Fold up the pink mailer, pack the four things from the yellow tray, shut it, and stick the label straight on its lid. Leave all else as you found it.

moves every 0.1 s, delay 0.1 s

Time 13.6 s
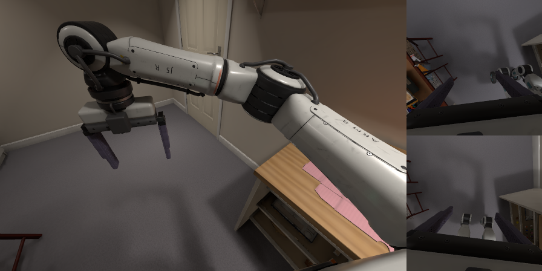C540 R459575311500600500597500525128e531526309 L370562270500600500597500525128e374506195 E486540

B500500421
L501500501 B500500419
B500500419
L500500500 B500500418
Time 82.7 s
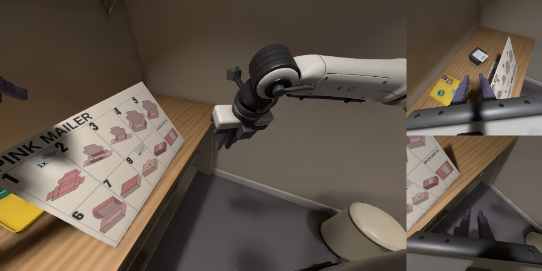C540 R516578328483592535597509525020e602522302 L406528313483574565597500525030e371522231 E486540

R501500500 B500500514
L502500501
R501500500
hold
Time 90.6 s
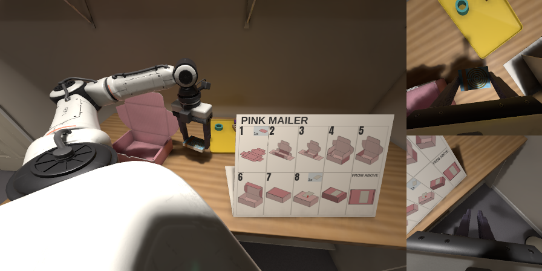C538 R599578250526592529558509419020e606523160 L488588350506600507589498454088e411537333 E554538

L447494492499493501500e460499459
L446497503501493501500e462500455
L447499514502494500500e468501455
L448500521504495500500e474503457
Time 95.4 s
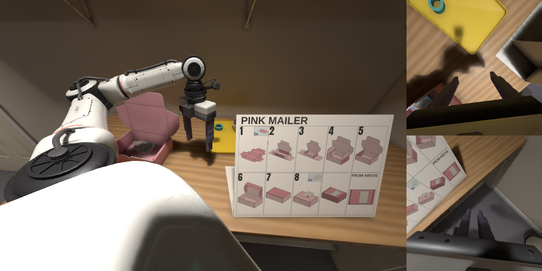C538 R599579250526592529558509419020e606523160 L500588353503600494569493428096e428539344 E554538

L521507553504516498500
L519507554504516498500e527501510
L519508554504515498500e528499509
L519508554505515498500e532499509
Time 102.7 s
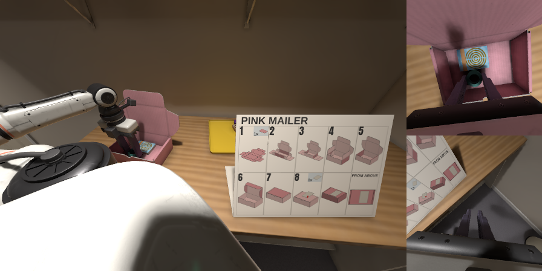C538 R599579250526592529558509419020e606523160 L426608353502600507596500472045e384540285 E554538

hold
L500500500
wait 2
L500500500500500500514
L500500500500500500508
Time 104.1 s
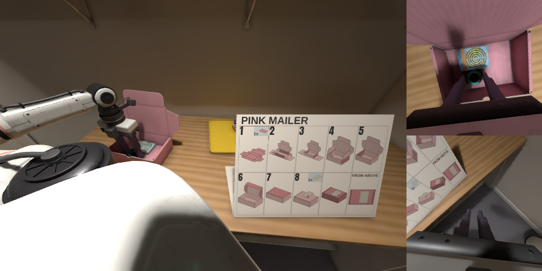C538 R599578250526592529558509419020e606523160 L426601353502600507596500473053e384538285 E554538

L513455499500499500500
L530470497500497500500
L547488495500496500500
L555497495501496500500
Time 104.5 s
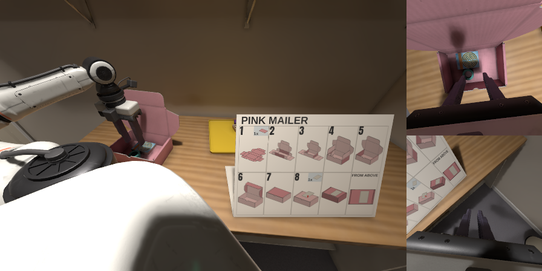C538 R599578250526592529558509419020e606523160 L438588352501600508597501476053e386534293 E554538

L555498494501496500500e514500542
L555499494501496499500
L555499495501496499500
L555498495501496499500
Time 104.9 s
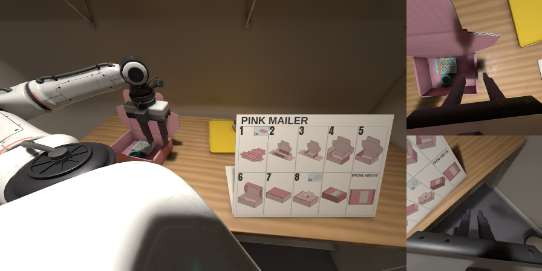C538 R599578250526592529558509419020e606523160 L463587350500599510598501482053e395533314 E554538

L555498495501496499500
L555498498501496499500
L555499503501495499500
L553501513501495499500
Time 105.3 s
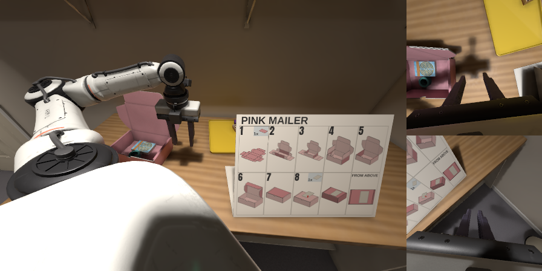C538 R599578250526592529558509419020e606523160 L490586350500599512600501490053e415536336 E554538

L549502524502495499500
L544504532502494500500
L540506538502494500500e542507518
L537507541503494499500e537505512
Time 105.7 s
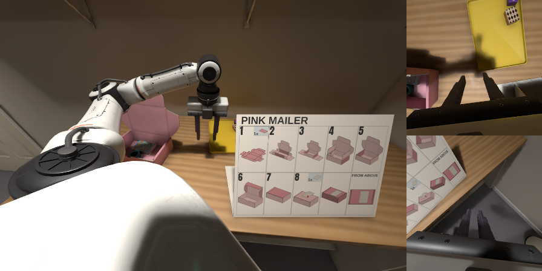C538 R599579250526592529558509419020e606523160 L510588365498599514600502500053e437541348 E554538

L536506543503494499500e537503510
L536507543503494499500
L537506543503494499500
L537506543503494499500
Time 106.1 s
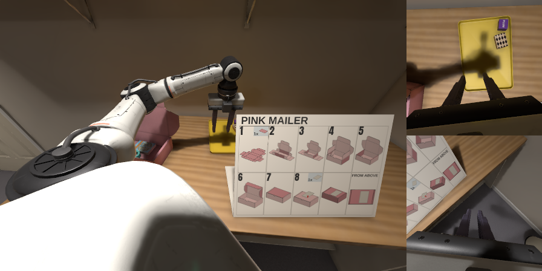C538 R599578250526592529558509419020e606523160 L526591383497599515600501510053e456543351 E554538

L536506543504494499500
L535505542504495500500
L534504541503495500500
L528504535503495499500
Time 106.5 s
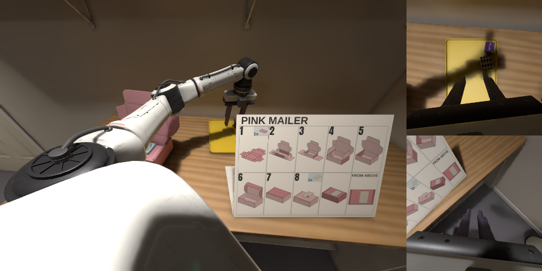C538 R599578250526592529558509419020e606523160 L540594398495598517598502517053e480542349 E554538

L521503528504497499500
L511501518
L503499508
hold
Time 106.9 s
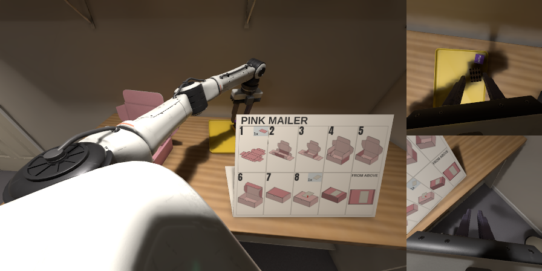C538 R599579250526592529558509419020e606523160 L546594405495598520598500520053e491540346 E554538

L499499503501499500500
hold
hold
hold
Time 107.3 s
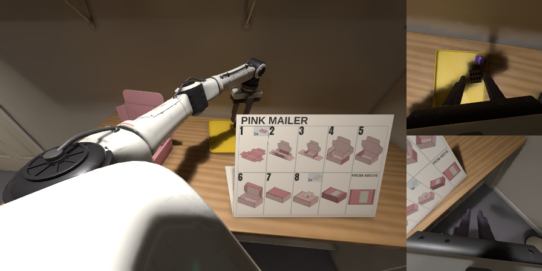C538 R599579250526592529558509419020e606523160 L546594406495598520598500521053e492540346 E554538

hold
L501512501500502500500
L501522501500504500500
L501523501
L501518500500501499500
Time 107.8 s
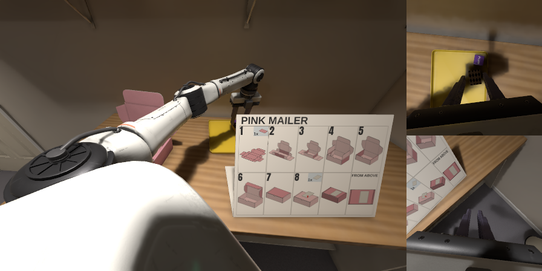C538 R599579250526592529558509419020e606523160 L547602406496598520598501518053e491543346 E554538

L500515499
L499512500
L500507500
hold
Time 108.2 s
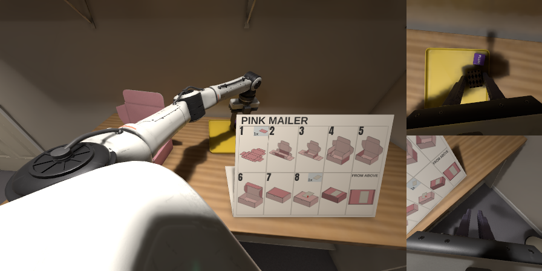C538 R599579250526592529558509419020e606523160 L547607406497598520598500517053e490546346 E554538

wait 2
L500500500500500500460
L500500500500500500460
L500500500500500500460
L500500500500500500460
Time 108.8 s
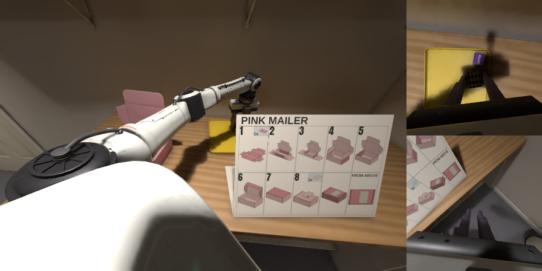C538 R599579250526592529558509419020e606523160 L547607406497598520598500517039e490546346 E554538

L500500500500500500490
L500500500500500500490
L500492500500500500490
L499477499e498486502
L492471493500501500500
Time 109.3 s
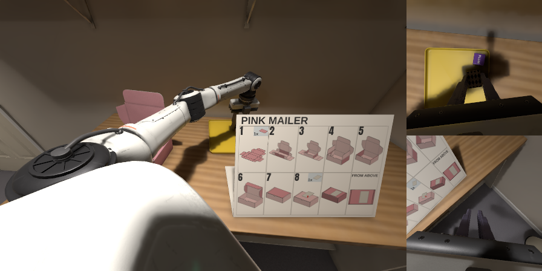C538 R599579250526592529558509419020e606523160 L547604406497598520598500517039e489543346 E554538

L480477483500503500500
L471484476499504500500
L465487470499504501500
L462490465499505501500
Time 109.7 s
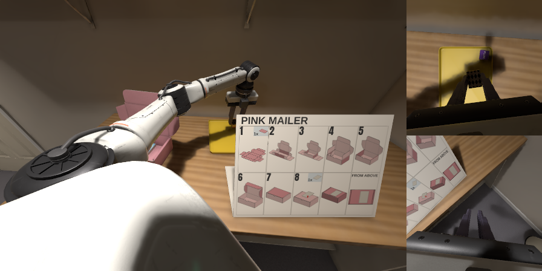C538 R599579250526592529558509419020e606523160 L537594398498598521599499513039e470543351 E554538

L461491465498505501500
L461492466498505501500e453497498
L461492466498505501500e453493495
L460491465499505500500
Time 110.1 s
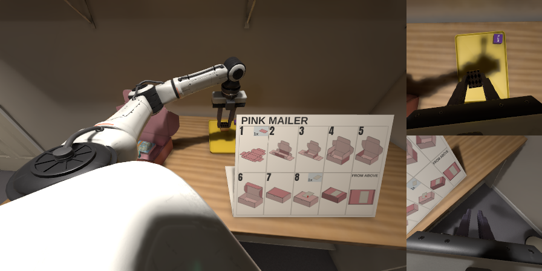C538 R599579250526592529558509419020e606523160 L520590383499598522600500504039e448542350 E554538

L460490465499505500500
L460491464498505501500
L461491464498505501500
L460491466499505501500
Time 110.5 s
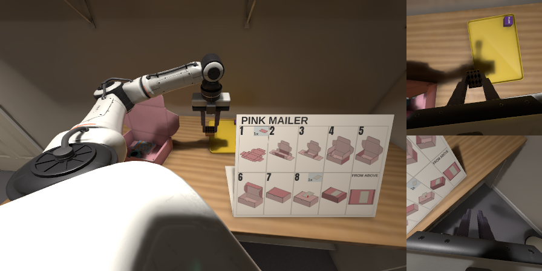C538 R599578250526592529558509419020e606523160 L503586367501598521600499496039e428539344 E554538

L457491470499505501500
L454493476499505501500
L452496485499505500500
L449499495499505500500e455495454
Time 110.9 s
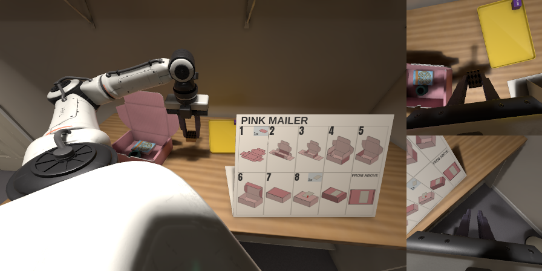C538 R599578250526592529558509419020e606523160 L484582355502598521599500488039e407535329 E554538

L448502504499505501500
L449504511499504501500
L450505513500503500500
L450505513500504500500
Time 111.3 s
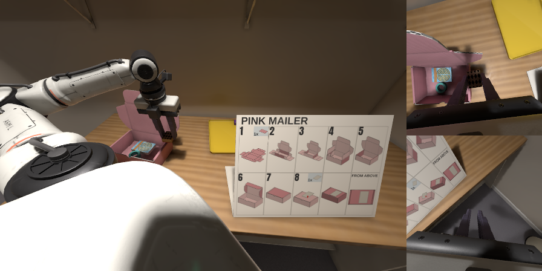C538 R599579250526592529558509419020e606523160 L461584358504598520598500482039e392534308 E554538

L449504513501504501500e484505462
L451506513501504501500e489507469
L457513513500503501500
L466522512500502501500
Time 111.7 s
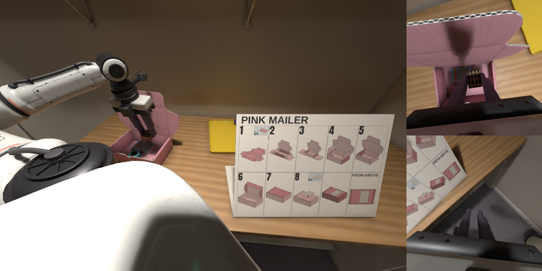C538 R599578250526592529558509419020e606523160 L439586363506598520597499475039e386536294 E554538

L481531509
L495534505
L501528503e499507500
L502519501
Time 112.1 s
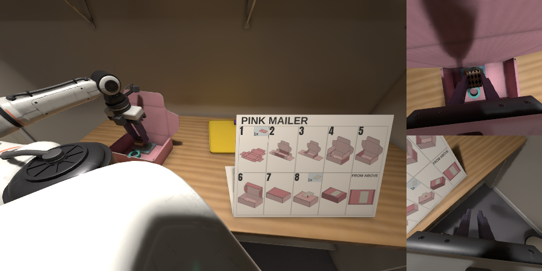C538 R599579250526592529558509419020e606523160 L432600367505598520597500474039e386539291 E554538

L501509500500501500500
hold
L500500500
hold
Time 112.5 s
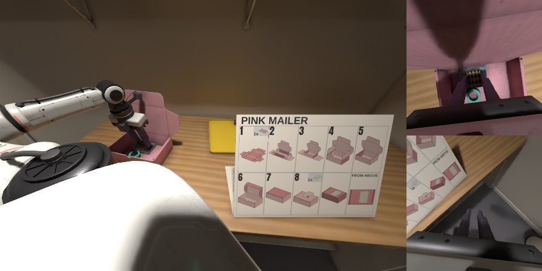C538 R599579250526592529558509419020e606523160 L432603367505598520596500474039e386539292 E554538

L500500500500500500514
L500500500500500500508
hold
hold
hold
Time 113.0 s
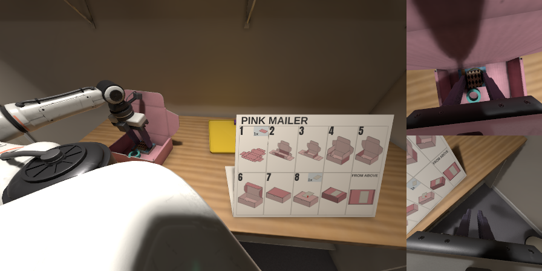C538 R599579250526592529558509419020e606523160 L432603367505598520596500474053e386539292 E554538

hold
L500496500
L500480500
L503466499
